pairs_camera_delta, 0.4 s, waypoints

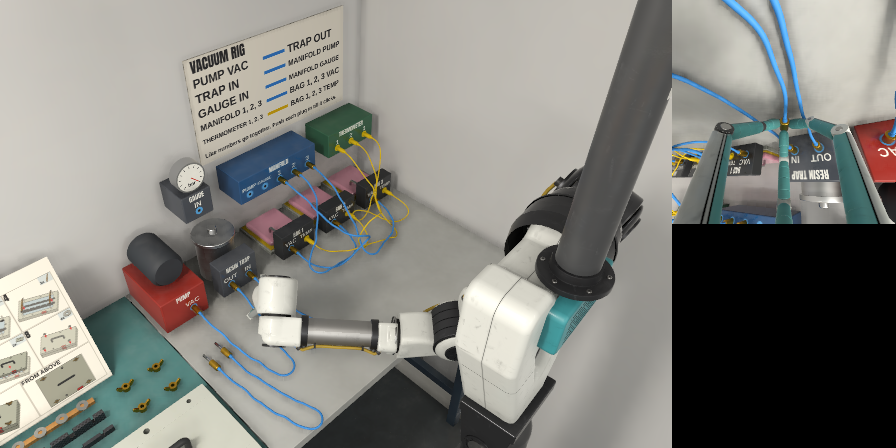R -173 190 1445, -19 17 97, -94 -32 -13, 12, tips 0 -13 199, 11 8 200, -9 5 199. Base. Camera 1101, 0 -77 -64

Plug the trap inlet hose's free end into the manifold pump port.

position x=+9 y=-86 z=-35 rotation rx=-0.7 ry=-17.6 rz=-15.1 grip=-12 thumb thumb_x=+0 thumb_y=+5 thumb_z=-2 index index_x=-7 index_y=-6 index_z=-3 middle middle_x=+5 middle_y=-3 middle_z=-2
